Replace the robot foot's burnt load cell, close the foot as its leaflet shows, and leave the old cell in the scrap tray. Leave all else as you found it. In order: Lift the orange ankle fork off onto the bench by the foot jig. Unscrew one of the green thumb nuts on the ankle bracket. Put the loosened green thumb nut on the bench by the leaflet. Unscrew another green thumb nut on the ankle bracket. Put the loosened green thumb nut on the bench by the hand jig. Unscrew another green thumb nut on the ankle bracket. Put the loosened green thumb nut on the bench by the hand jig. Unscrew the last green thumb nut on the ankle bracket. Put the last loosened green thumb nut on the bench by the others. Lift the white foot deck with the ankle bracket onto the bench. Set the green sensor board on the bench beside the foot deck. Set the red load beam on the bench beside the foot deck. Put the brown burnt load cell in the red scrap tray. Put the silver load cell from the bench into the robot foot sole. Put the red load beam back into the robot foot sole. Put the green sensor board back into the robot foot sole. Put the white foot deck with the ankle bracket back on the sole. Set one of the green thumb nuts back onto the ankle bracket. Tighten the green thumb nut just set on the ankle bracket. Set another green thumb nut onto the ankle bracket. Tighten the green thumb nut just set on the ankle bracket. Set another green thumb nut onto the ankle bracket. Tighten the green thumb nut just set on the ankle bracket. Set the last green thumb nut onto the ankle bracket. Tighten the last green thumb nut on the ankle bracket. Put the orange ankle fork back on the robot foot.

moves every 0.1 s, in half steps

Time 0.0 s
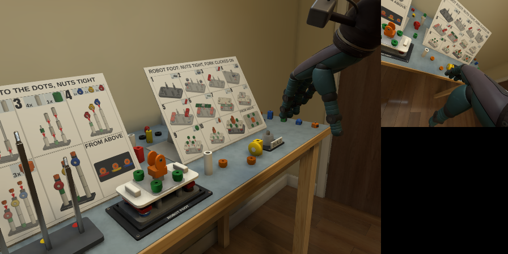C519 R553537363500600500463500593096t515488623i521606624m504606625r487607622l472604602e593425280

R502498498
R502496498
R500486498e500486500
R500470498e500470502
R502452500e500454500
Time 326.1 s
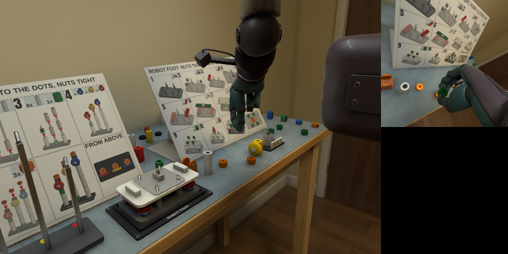C519 R526552402500600500497500600013t515533624i524561624m506562625r490543556l478541551e531413365

R379502387498386500500
R387502395498368502500
R399502407498358502500
R411502417498354502500i499490497
R427504429498360502500
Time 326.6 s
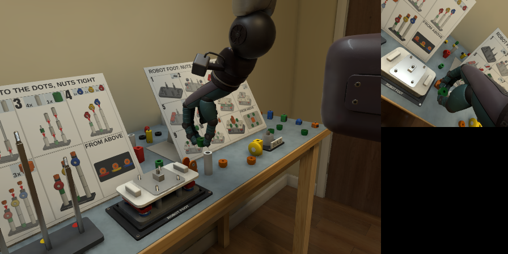C519 R503552381501600500421501562013t515534624i523561625m506562625r490543556l478541551e534413368

R441504439498368502500
R456502458500392504500
R472500476500420504500t501519492i498492497
R484500486500442502500
R488502490500454502500t501518493m500490495
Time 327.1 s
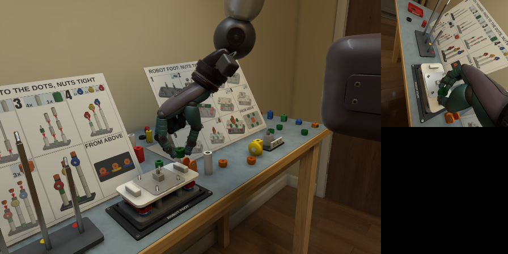C519 R493553372501600500400501495013t515534623i524561625m506562625r490543556l478541551e548418382

R490502490500460502500t501520493i498491497m500489495
R490506488500462500500t501523491i498489496m499487494e627596597
R488502492500464500500t502525490m499487494e667646614
R486498496502462502500e673680606
R482494496502448504500t502524490e645704582
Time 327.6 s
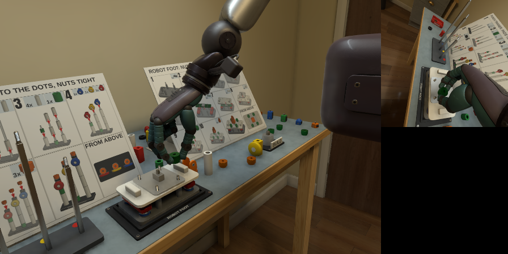C519 R491554369502600500405501468013t515534623i524561625m505562624r490543556l478541551e572437400

R478496486500430504500t502523491e595700557
R476498478498416502500e538680536
R472502472498396500500e474644524
R472506470498376500500
R472510470498362500500t501522492i498490497m500488495
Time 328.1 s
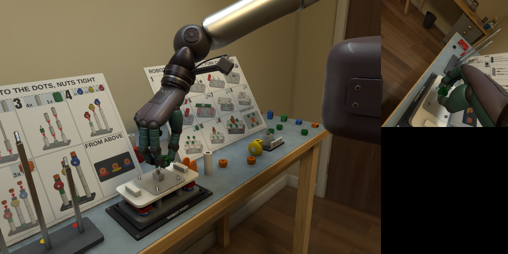C519 R486555366501600501440501420013t515534623i524561625m505562624r490543556l478541551e579471408

R474512472498356500500
R480518476498358500500e350544484
R486522482498364500500t501520493e354534474
R492528488498390498500t501518493i498491497m500489495e376526471
R498532494500420498500t501517494i498492497e410518475
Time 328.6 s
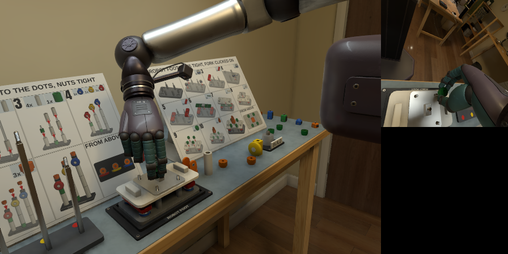C519 R481559362499600499529500404013t515534624i524561625m505562625r490543556l478541551e553481406

R500526498502452498500t501516494m500490496e446508483
Re470508490
R502504500t501518493
Rt501521492i499491497m500489495
Rt502523491i499490496m500488494
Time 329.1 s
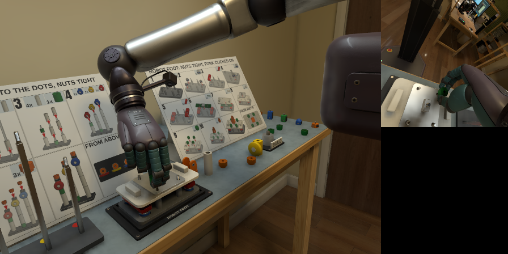C519 R481562362500600500549500413013t515534624i523561625m505562625r490543556l478541551e546483404

Ri498489496m500487494
hold
hold
R504498500t502523491
hold
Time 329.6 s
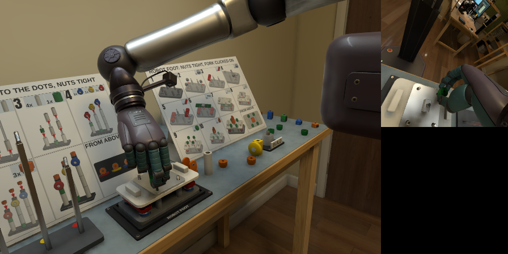C519 R481562362500600500549500413013t515533624i523561624m506562624r490543556l478541551e546483404

hold
R504500500
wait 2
Rt502522492i499490497m500488495
hold
R502502500
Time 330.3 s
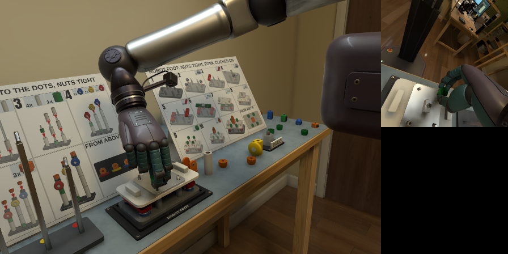C519 R482562362500600500549500413013t515534624i524561625m506562625r490543556l478541551e546483404

R502506502t501520493i498491497m500489495
R502510502t501518493
R502510502t501517494i498492497m500490496
R502508500i498493497
R502506500500508500500
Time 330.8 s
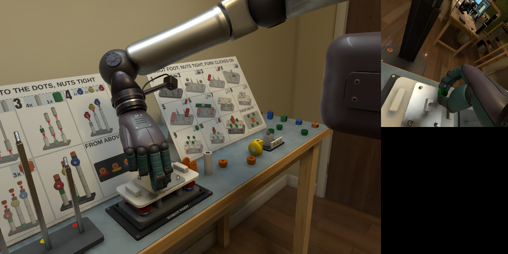C519 R482564363500600500548500413013t514533624i524561625m506562625r490543556l478541551e546484404

R504504500500528500500i498492497
R506502500500556502500t502520493i498491497m500488495
R506500500500592502500t502521492i498490497e590504523
R506500500500620502500t503522492
R506500498500636500500e628488521
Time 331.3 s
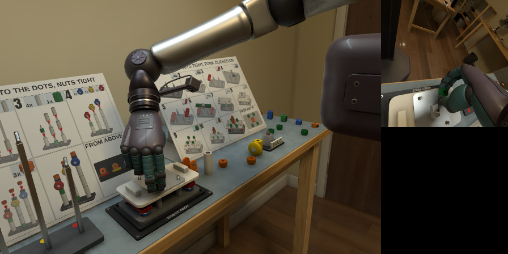C519 R482565362500600501498501400013t514533624i523561625m506563625r490543556l478541551e558484407

R504498498498640500500
R502500498498634502500t503520493i499491497
R502500498498624502500e552408503
R502500498498600502500t503518493i498492497m499489495
R502500498498572502500
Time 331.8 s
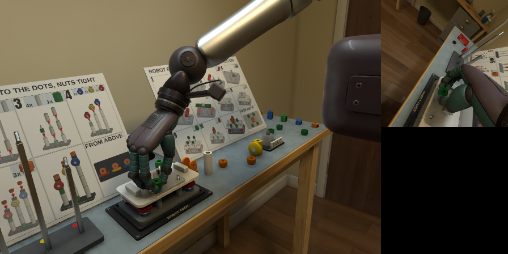C519 R482565362501600500424501435013t515534624i524561625m506562624r490543556l478541551e573471408

R502500498498550502500
R500500500500540502500t502520492i498491497m500489495
R504502494500532500500t503525490i498488496m500487494
R504504490498530500500t503527488i498487495m500486493e341338414
R502500496498530500500t503528488e325344388
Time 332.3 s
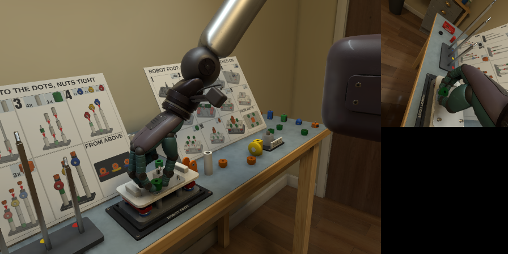C519 R482565361500600499410500457013t514533623i523560624m505562624r490543556l478541551e558447402

R500496500500534500500
R498496504502534500500m500485494
R498498502504546502500
R498498502504562502500
R498498502504578500500t505526490i499490497m501487494
